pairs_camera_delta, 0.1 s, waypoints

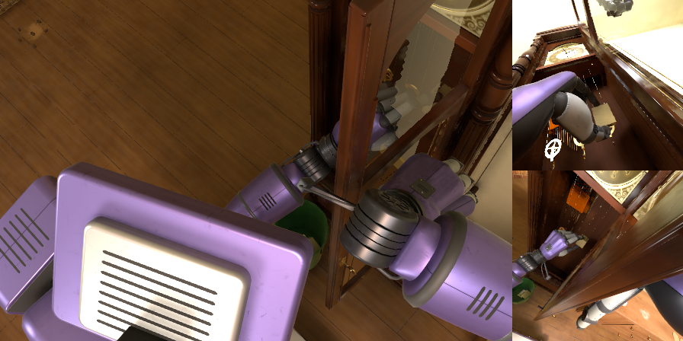R 282 84 1090, 10 41 91, 70 -68 24, 168, tips 26 -18 216, 37 182 218, 7 183 219, -22 184 213, -49 181 180. L 429 -155 1406, 94 -33 7, 8 41 91, 44, tips 26 -31 218, 27 -128 219, 11 -76 128, -17 -70 114, -37 -69 102. Camera 2264, -10 -41 -91

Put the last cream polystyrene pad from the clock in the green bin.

R: position x=+0 y=+0 z=-1 | L: position x=+1 y=-2 z=-4 rotation rx=-0.3 ry=-0.6 rz=-0.1 grip=-15 thumb thumb_x=+1 thumb_y=-16 thumb_z=-2 index index_x=+2 index_y=+15 index_z=-2 middle middle_x=+0 middle_y=+1 middle_z=-4 ring ring_x=+0 ring_y=+0 ring_z=-3 little little_x=+1 little_y=+0 little_z=-3
